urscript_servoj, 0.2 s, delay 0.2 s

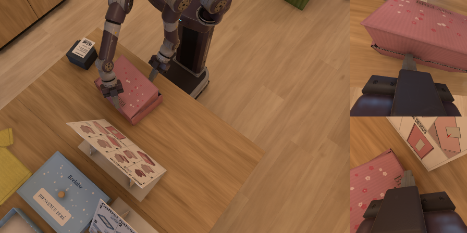R joints -20 82 -7 54 -144 -30 110, 648 93 113, 30 42 -86, 87 -48 7, 0. L joints -17 15 79 89 15 -48 1, 427 119 92, 71 -2 -71, -3 -100 0, 0. Torso joints 812. Base. Camera 923 621 1355, -31 -20 -93, -63 78 4
servoj([-0.3472, 1.4272, -0.1292, 0.9465, -2.5138, -0.5228, 1.9134]) # right
rq_move(255) # right
servoj([-0.3049, 0.2606, 1.3822, 1.5535, 0.2601, -0.8429, 0.0175]) # left
rq_move(255) # left
set_torso([0.812])
set_base([0.000, 0.000, 0.0000])

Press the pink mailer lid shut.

servoj([-0.3427, 1.0581, 0.0230, 1.3793, -2.1822, -0.3736, 1.5384]) # right
servoj([-0.3060, 0.2628, 1.3805, 1.5514, 0.2619, -0.8403, 0.0162]) # left
set_base([0.000, 0.000, -0.0001])
